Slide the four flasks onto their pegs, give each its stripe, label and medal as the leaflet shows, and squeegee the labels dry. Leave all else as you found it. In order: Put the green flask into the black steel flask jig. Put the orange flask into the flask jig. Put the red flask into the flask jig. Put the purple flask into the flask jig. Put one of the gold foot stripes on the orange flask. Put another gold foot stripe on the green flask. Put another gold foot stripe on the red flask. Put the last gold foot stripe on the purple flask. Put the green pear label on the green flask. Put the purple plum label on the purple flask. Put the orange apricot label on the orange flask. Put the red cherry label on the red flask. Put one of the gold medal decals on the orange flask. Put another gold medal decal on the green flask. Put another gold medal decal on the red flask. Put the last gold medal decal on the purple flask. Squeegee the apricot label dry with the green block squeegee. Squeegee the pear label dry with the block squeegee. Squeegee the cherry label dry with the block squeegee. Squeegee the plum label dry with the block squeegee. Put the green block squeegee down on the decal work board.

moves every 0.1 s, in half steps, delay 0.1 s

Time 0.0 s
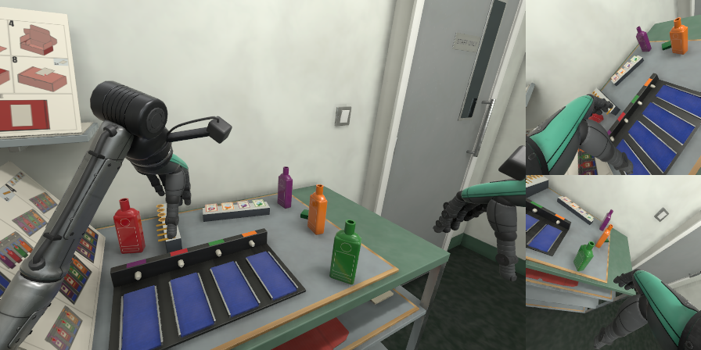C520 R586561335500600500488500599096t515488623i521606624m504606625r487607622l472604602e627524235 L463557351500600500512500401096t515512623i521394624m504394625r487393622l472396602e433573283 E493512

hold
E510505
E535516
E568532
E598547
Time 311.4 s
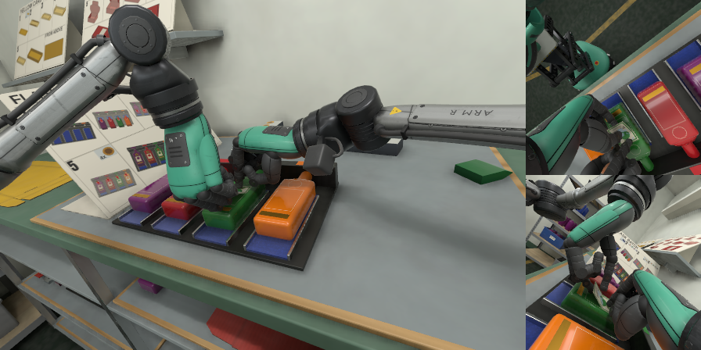C526 R483550345448581525427442536000t521544580i517548625m506544575r490540567l478539560e571523256 L477546335531573561524432569001t515465624i516442625m507456574r490460566l479461559e403530297 E529507

Ri500499500
Ri500498499 Li500501500
R498506502
hold
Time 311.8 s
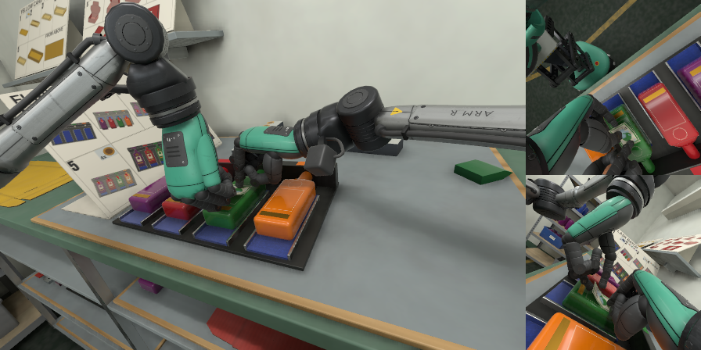C526 R484550346448581526427442536000t521544580i517549625m506544575r490540567l478539560e571524256 L477546334531573561524432569001t515465624i516441626m507456574r490460566l479461559e403530297 E529507

L500500500
Ri500501500 L498500496
L494498490
L493494484502498498500
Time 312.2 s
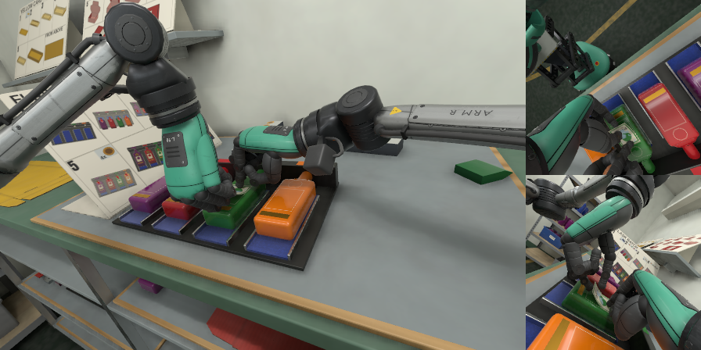C526 R483550346448581526427442536000t521544580i517548624m506544575r490540567l478539560e571524256 L477546334531573561524432569001t515465624i516442625m507456574r490460566l479461559e403530297 E529507

L493488480504496498500
L491484478506492498500
L491480478510488496500
L489478481512488495500
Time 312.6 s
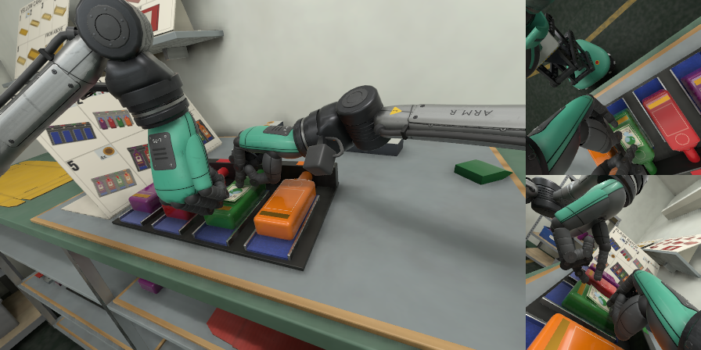C526 R483550346448581526427442536000t521544580i517548624m506544575r490540567l478539560e571524256 L475544330530571564521429568001t515465624i516442625m507456574r490460566l479461559e400530295 E529507

L487480485510488496500
Ri499501500 L487482487510488496500
L489484489508490496500
R500504502 L490486492506492498500
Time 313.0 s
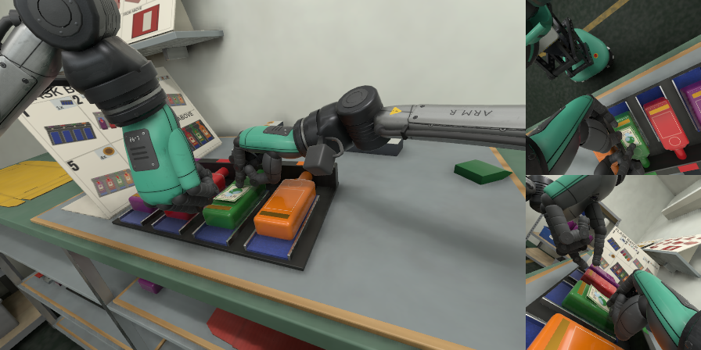C526 R483550346448581526427442536000t521544580i517548624m506544575r490540567l478539560e571524256 L472539327526564573512423563001t515465624i516442625m507456574r490460566l479461559e397530292 E529507

R500496502i499502500 L492490494506494498500
R496492496 L496492498
R491490484 L498496500
R489490477i499502501
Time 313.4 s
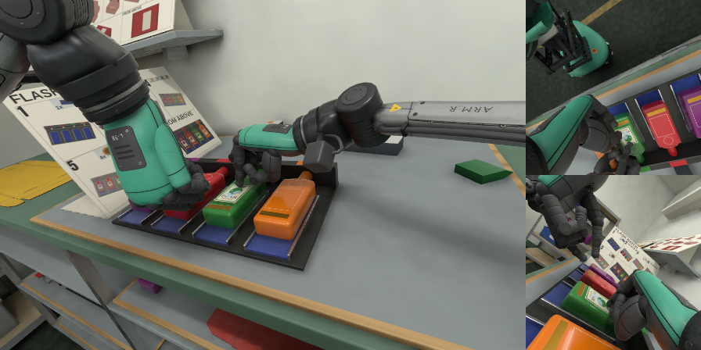C526 R483549345448582526427442536000t521544580i517547624m506544575r490540567l478539560e571523256 L470536325523560576508420560001t515465624i516442625m507456574r490460566l479461559e396530291 E529507

R491496480i500502501
R493506486i500501500
R496514494
R500514498
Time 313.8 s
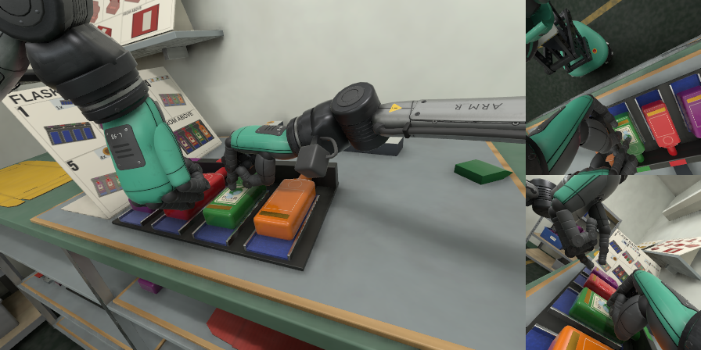C526 R481548341448582526427442536000t521544580i517548625m506544575r490540567l478539560e573521255 L470536325523560576508420560001t515465624i516442625m507456574r490460566l479461559e396530291 E529507

R500510500
R500510500i499502501
hold
Ri499502501
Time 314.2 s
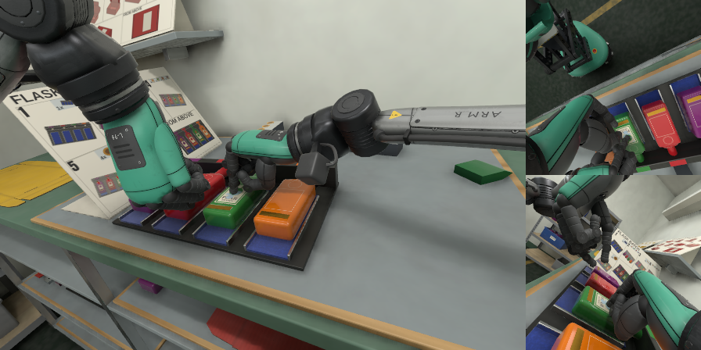C526 R481550341448581526427442536000t521544580i517547624m506544575r490540567l478539560e573522255 L470536325523560576508420560001t515465624i516442625m507456574r490460566l479461559e396530291 E529507

Ri500501500
R498504500
R498498500i500499500
R496492496i500497499
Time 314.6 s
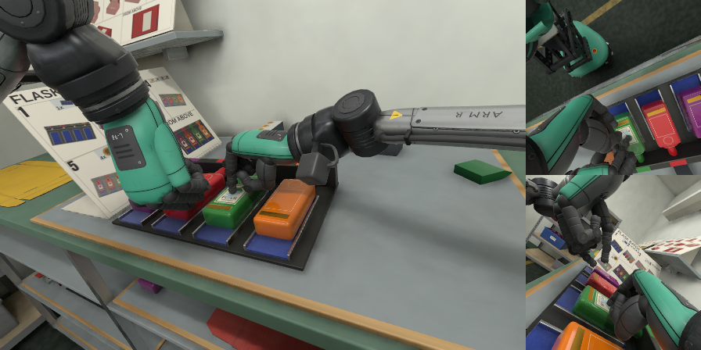C526 R481550341448581526427442536000t521544580i517550625m506544575r490540567l478539560e573522255 L470536325523560576508421560001t515465624i516442625m507456574r490460566l479461559e396530291 E529507

R493490488
R491492482i500499500
R493498478
R493504482
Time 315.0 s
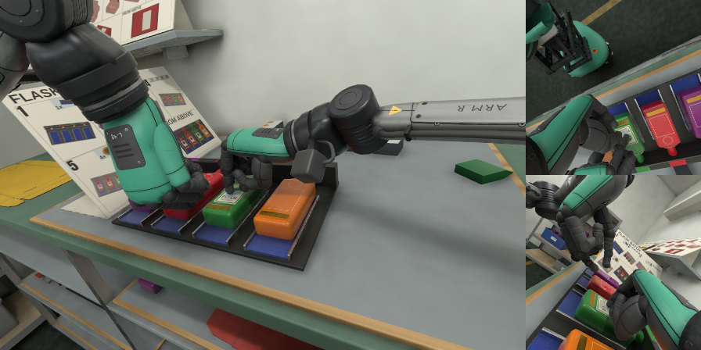C526 R480548339448582526427442536000t521544580i517547624m506544575r490540567l478539560e574520254 L470536325523560576508421560001t515465624i516442625m507456574r490460566l479461559e396530291 E529507

R494510490
R498510498
R500508500
R500508500
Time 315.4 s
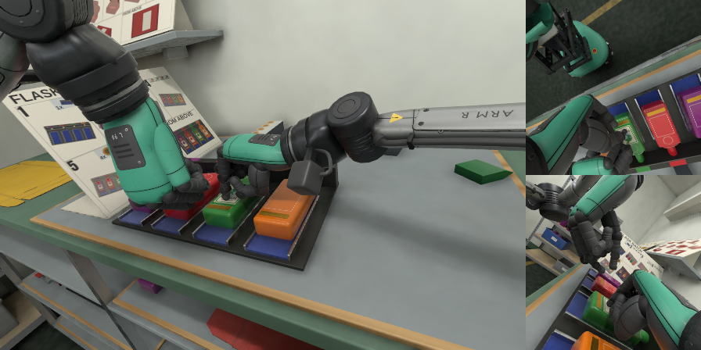C526 R479550337448581526427442536000t521544580i517548625m506544575r490540567l478539560e575519253 L470536325523560576508421560001t515465624i516442625m507456574r490460566l479461559e396530291 E529507

hold
R500506502
R500506504
hold
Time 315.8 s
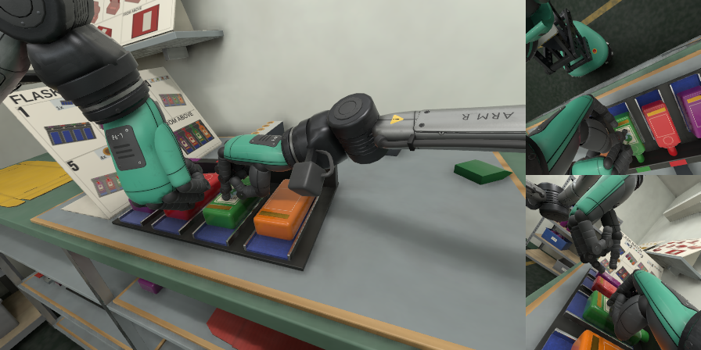C526 R479550337448581526427442536000t521544580i517549625m506544575r490540567l478539560e575520253 L470536325523560576508420560001t515465624i516442625m507456574r490460566l479461559e396530291 E529507

Ri500498499
R500502502
R500496502
R500488502i500497499
R500482500i501497499
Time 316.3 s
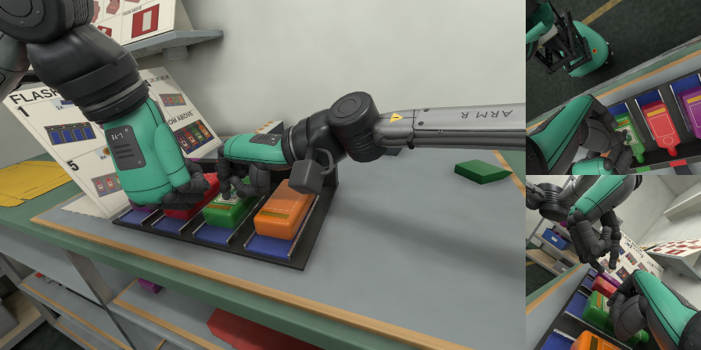C526 R479549337448582526427442536000t521544580i517548624m506544575r490540567l478539560e575519253 L470536325523560576508421560001t515465624i516442625m507456574r490460566l479461559e396530291 E529507

R498482498i500499500
Ri500501500
hold
Ri500501500
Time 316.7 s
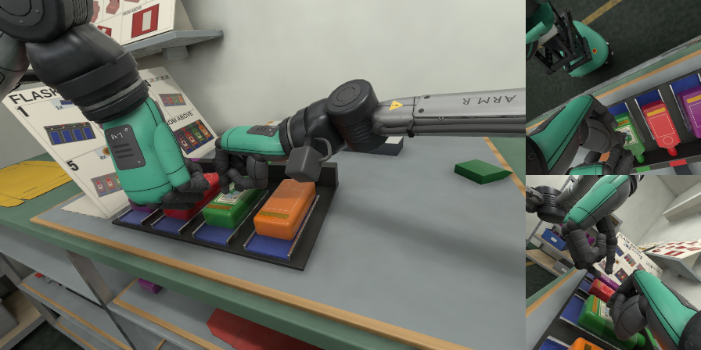C526 R479546337448582526427442536000t521544580i517547624m506544575r490540567l478539560e574518253 L470536325523560576508420560001t515465624i516442625m507456574r490460566l479461559e396530291 E529507

Ri500502501
R508494496i500502501 L502498500502496500500t499506500i499494500
R520484491 L504498500504490498500t500512500i499488500
R537476486 L508498502504484498500t500516500i499484500
